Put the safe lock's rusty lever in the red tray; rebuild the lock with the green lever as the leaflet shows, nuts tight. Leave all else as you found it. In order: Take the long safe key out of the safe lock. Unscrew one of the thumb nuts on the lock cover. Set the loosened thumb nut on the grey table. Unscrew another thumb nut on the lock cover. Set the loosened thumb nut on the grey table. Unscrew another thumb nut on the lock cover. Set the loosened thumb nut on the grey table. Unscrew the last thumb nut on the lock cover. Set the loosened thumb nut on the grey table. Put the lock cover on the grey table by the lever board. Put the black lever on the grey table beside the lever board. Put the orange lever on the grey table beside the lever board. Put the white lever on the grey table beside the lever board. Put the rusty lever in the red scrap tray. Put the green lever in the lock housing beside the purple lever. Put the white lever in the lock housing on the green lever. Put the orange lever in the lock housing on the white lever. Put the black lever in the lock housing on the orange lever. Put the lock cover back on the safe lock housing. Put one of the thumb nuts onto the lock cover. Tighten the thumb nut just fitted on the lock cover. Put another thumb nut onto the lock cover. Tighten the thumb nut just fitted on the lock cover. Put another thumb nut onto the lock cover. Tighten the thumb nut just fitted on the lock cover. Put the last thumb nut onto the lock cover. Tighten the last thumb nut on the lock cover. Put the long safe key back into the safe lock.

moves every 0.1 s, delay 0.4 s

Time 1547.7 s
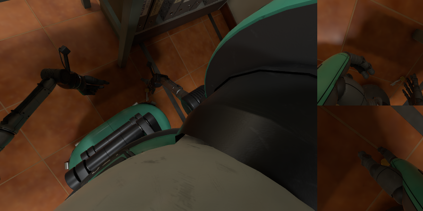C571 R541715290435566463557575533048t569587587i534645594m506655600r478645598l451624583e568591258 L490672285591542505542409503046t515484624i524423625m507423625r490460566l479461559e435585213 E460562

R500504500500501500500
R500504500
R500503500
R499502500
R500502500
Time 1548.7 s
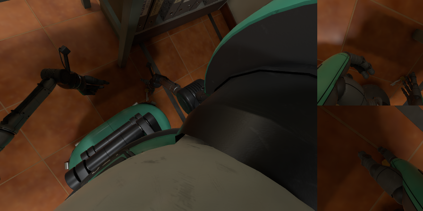C571 R541719290434566464558575532048t569587587i534645594m506655600r478645598l451624583e563592264 L490672285591542505542409503046t515484624i524423625m507423625r490460566l479461559e435585213 E460562

R500501499i500499502m500502498r500503497l499500500
R500502499t498502499i500496505m500499500r500500499l500499501
R500503499t497503499i499493508m501497503r500497503l501496504e490499514
R500504498t496503499i499491509m501495505r500496505l502495506e488499518
R498503496t497502499m502498502r500498502l502495506e491499514
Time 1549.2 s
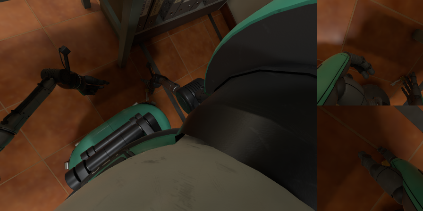C570 R541719290435567464558575533046t569587587i534643596m505654601r478645598l451622584e563592264 L490672285591542505542409503046t515484624i524423625m507423625r490460566l479461559e435585213 E460562

R497502493t503498500i501506494m504505494r500504495l499502498e497501507
R500501500498503501500t504497501i501506494m508508491r500502497l499502498e501500500
Rm514509490e502499500
R506498498494507504500m519510489
Rm521513485
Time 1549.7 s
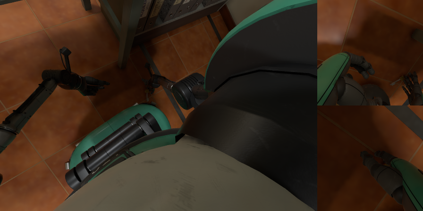C570 R542722294441573465561568540034t565591586i533635605m496645611r478640603l453617590e559592270 L490673286591542506542409503046t515484624i524423625m507423625r490460566l479461559e436585215 E460562

Rm521511485
R505496499i501508491m522518474r499506493l499504495
R500501500500500500500i500504495m523515478r500502498l500501499 L500501500
Rm521512483
Rm518513484
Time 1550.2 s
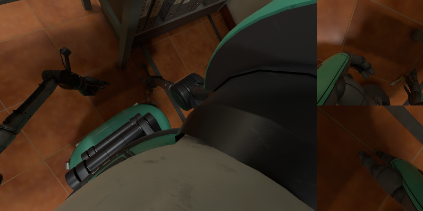C571 R541723294445576466564565541039t569588587i533638602m494645610r478642600l452620587e559592268 L490673286591542506542409503046t515484624i524423625m507423625r490460566l479461559e436585214 E460562

Rm496497507r500499501
Rm491494513
Rm490495510 L501500500
R500496499
R500492499i501506493m497502497r499503496l499503496
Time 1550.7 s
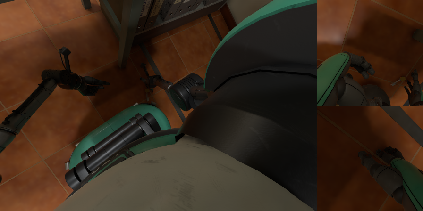C571 R541723293446577467566564541046t569588587i533640601m517658591r478644598l452621586e558592267 L489672285591542505542409503046t515484624i524423625m507423625r490460566l479461559e435585213 E460562

R500491498499501502500i501506492m499504496r499504495
R500492497498502504500
R500492496497503506500
R501491496497504506500
R501492496498504506500
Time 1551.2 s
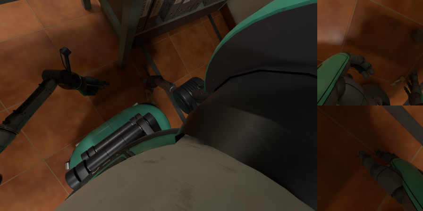C571 R541721293444576466564565541046t569588587i534643598m506655600r477646596l451622584e563592262 L489673285591542505542409503046t515484624i524423625m507423625r490460566l479461559e436585213 E460562

R500494496498503505500
hold
R500498500
hold
hold
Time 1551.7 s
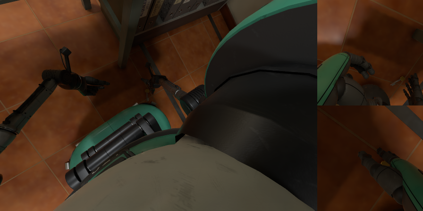C571 R541716291435568466559573534048t569588587i534643597m506657597r477648593l451624582e567591258 L489673285591542505542409503046t515484624i524423625m507423625r490460566l479461559e436585213 E460562

hold
hold
R500502499 L501501500e510507494
R500504498e494504497 L501503500e531519483
R500504499e490507493 L501504499e547523479
R499501501e491505493 L499502499e546517485
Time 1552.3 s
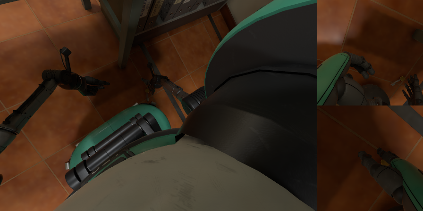C571 R541716291434567466559574533048t569588587i534643597m506657597r477648593l451624582e568591258 L489673285591542505542409503046t515484624i524423625m507423625r490460566l479461559e436585213 E460562

Re495502497 Le528507493
L500500500
hold
hold
R502500496502495501500
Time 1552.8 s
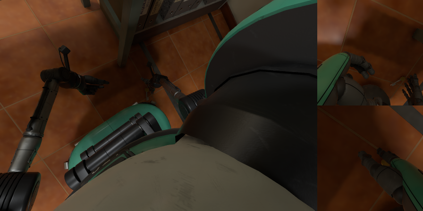C570 R541715290434567466559574533048t569588587i534643597m506657597r477648593l451624582e565592255 L490672285591542505542409503046t515484624i524423625m507423625r490460566l479461559e453591206 E460562

R504500491503490501500
R506501488504487501500
R506501488504486502500
R507502488505485502500
R508502488505484502500
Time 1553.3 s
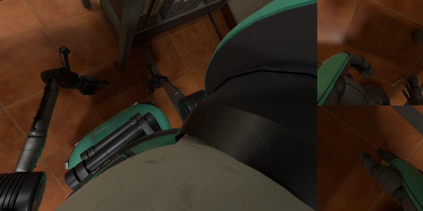C570 R542715288436568463556574539048t569588587i534643597m506657597r477648593l451624582e566591254 L490672285591542505542409503046t515484624i524423625m507423625r490460566l479461559e454591206 E460562

R509502488505483501500
R510502489506483501500
R511503490505483502500
R511503491505484502500
R510502493505485502500
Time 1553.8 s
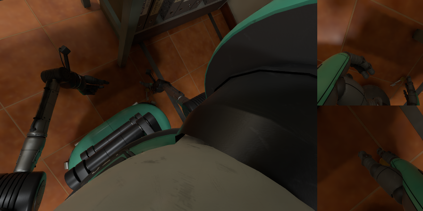C570 R546717281446570452539571559048t569588587i534643597m506657597r477648593l451624582e569590252 L490672285591542505542409503046t515484624i524423625m507423625r490460566l479461559e454591206 E460562

R511502492505485502500
R510503494504486502500
R509504496504488501500
R505504498
R502505499501498500500
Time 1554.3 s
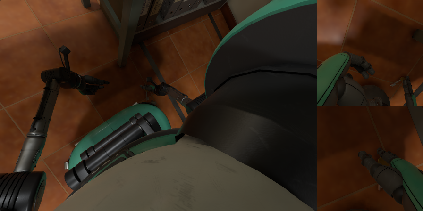C570 R552718276459573445517565574048t569588587i534643597m506657597r477648593l451624582e572590253 L490672285591542505542409503046t515484624i524423625m507423625r490460566l479461559e454591206 E460562

R500505500
R500503500
hold
hold
R500501500
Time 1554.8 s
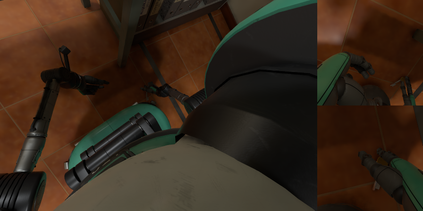C570 R555721275465574443508563577048t569588587i534643597m506657597r477648593l451624582e569591257 L490672285591542505542409503046t515484624i524423625m507423625r490460566l479461559e454591206 E460562

R500502500
R500502500
R500502500
hold
hold
hold
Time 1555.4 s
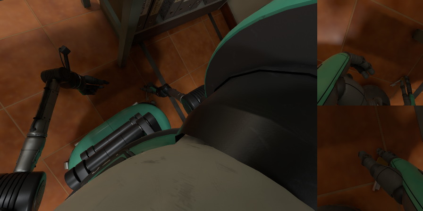C570 R555721275465574443508563577048t569588587i534643597m506657597r477648593l451624582e568591259 L490672285591542505542409503046t515484624i524423625m507423625r490460566l479461559e454591206 E460562

hold
Ri500499501m499495506r501495507l501496504
hold
Rl501497504
Ri500500499m499495506l501497504
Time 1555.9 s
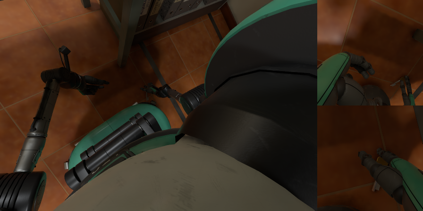C570 R555722275465576445509561578047t569588587i534643597m507657598r477648593l451624582e567591259 L490672285591542505542409503046t515484624i524423625m507423625r490460566l479461559e454591206 E460562

Rm499495506r500499501
Ri500501499m499495506r500499501
Ri500501498r500498501
Ri500501499r500497502
hold
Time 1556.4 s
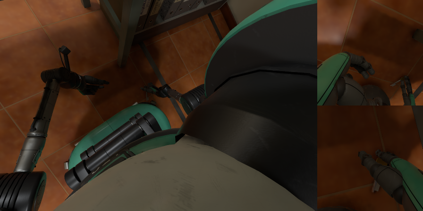C570 R556722276465576446509561579044t569588587i533639602m507655601r478642601l452618590e567591259 L490672285591542505542409503046t515484624i524423625m507423625r490460566l479461559e454591206 E460562

Ri500501499m499500499
hold
Rm499500500
hold
hold
hold
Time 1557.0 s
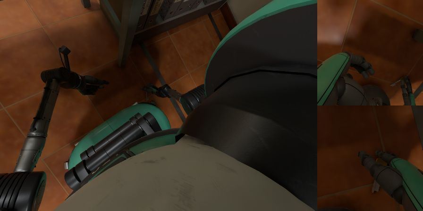C570 R556722276465576445509561579045t569588587i533639602m507656599r478639603l453617590e567591259 L490672285591542505542409503046t515484624i524423625m507423625r490460566l479461559e454591206 E460562

Ri501503496m499499501
Rt499501500r501497503
Rt498502499m499499502
Ri500503496m499498503
Rt499501500r500497503
Rt498501500
Rt499500500
Rt501499500
Rt499500500
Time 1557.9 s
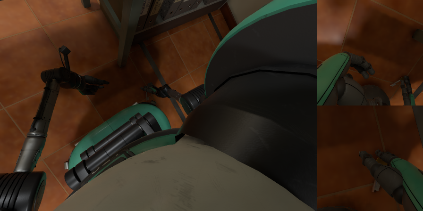C570 R556722276465576445509561579043t567589586i533640601m507655600r478639603l453617590e567591259 L490672285591542505542409503046t515484624i524423625m507423625r490460566l479461559e454591206 E460562

Rt498501499
hold
hold
hold
hold
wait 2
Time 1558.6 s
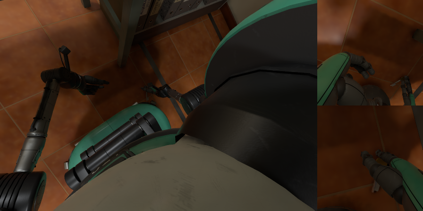C570 R556722276465576446509561579042t564591585i533640600m507655601r478638604l453617590e567591259 L490672285591542505542409503046t515484624i524423625m507423625r490460566l479461559e454591206 E460562

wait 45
R498499498496499500500
R497499499496499499500
R497500499496500498500
R497500499496500498500r500498502
hold
hold
hold
Rr501499501
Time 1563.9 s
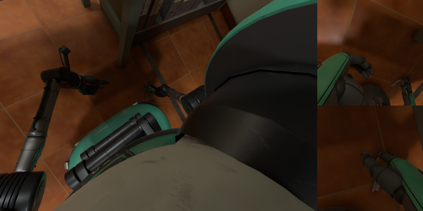C570 R555722276468577444512561578042t564591585i533640600m507656600r478636606l453617590e568591258 L490672285591542505542409503046t515484624i524423625m507423625r490460566l479461559e454591206 E460562

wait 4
Rr500499500
hold
Rr500499501
Rr500498502
Rr500497502
hold
Rr500499501
Rr500497502
hold
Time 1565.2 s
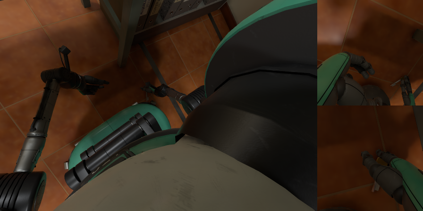C570 R555722276469577444512561578042t564591585i533641600m507656600r479631610l453617590e568591258 L490672285591542505542409503046t515484624i524423625m507423625r490460566l479461559e454591206 E460562

hold
Rr500498502
Rr500498502
hold
hold
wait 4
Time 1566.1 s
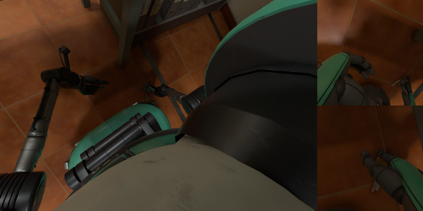C570 R555722276469577444512561578043t564591585i533642599m507656600r479625615l453617590e568591258 L490672285591542505542409503046t515484624i524423625m507423625r490460566l479461559e454591206 E460562

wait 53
R498500499497500501500
R497500499497502501500
R495499499497505501500
R494499499497506501500
R493500499497506501500
R493500498497507501500
R494500498497507501500
R494499498498506501500
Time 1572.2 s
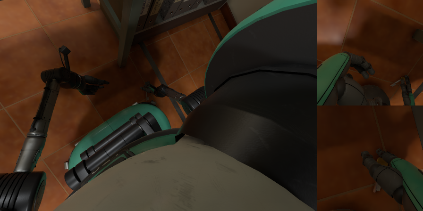C570 R553722276465577446516562577043t564591585i533642599m507656599r479625615l453617590e568591257 L490672285591542505542409503046t515484624i524423625m507423625r490460566l479461559e454591206 E460562

R494499497498506501500
hold
hold
hold
hold
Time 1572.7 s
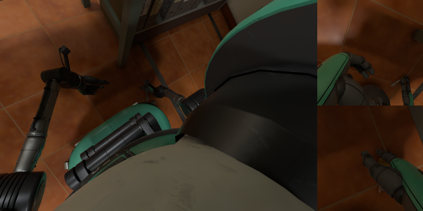C570 R550722276459576450525562574044t564591585i533642599m507657598r479625614l453617590e567591255 L490672285591542505542409503046t515484624i524423625m507423625r490460566l479461559e454591206 E460562

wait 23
R499500498499502502500
R498500498499503503500
R498500498500504503500
R498500498500504503500
R498500498499502503500
hold
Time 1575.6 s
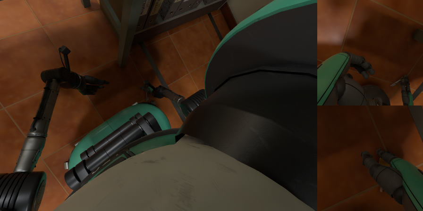C570 R550722276457576451526562574044t564591585i533642599m507657598r479625614l453617590e567591255 L490672285591542505542409503046t515484624i524423625m507423625r490460566l479461559e454591206 E460562

hold
hold
hold
hold
Rr501500500
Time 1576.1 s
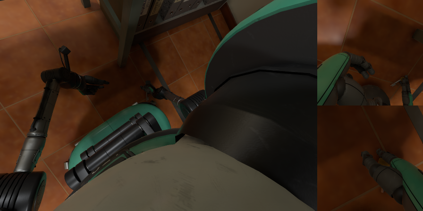C570 R550722277454577455528561574043t564591585i533642599m507655601r479625615l453617590e567591255 L490672285591542505542409503046t515484624i524423625m507423625r490460566l479461559e454591206 E460562

hold
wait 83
R501499496496494502500
R505499495496489502500
R507499495496487501500
R508499496496486501500r499500500
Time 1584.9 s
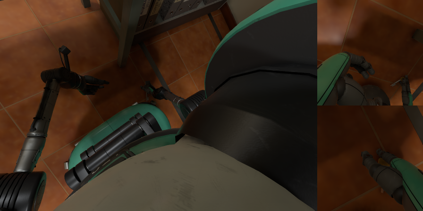C570 R550722277454577455529560574043t564591585i533642599m507655601r480624615l453617590e567591254 L490672285591542505542409503046t515484624i524423625m507423625r490460566l479461559e454591206 E460562

R508498497495486500500
R507498498495487500500
R505498499496491501500
R502499499497496501500
hold
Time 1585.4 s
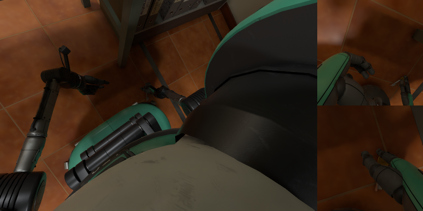C570 R554722275467577445513561578043t564591585i533642599m507656600r480624615l453617590e568591257 L490672285591542505542409503046t515484624i524423625m507423625r490460566l479461559e454591206 E460562

hold
hold
hold
hold
hold
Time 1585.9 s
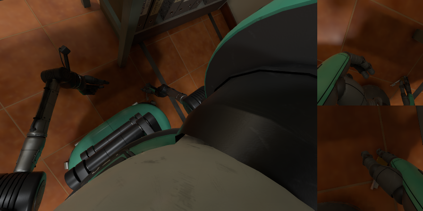C570 R556722274471576442508562578043t564591585i533642599m506655600r480624615l453617590e569591258 L490672285591542505542409503046t515484624i524423625m507423625r490460566l479461559e454591206 E460562

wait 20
Rr499502498l500501499
R499500499t502499501i501503497m499500500r498512491l499503496
Rt504498501i501504495m499501498r497521482l498505493
Rt504497501i501504495m499502498r498519482l498505493
Rm500502498r499512487
hold
Rm499502498
hold
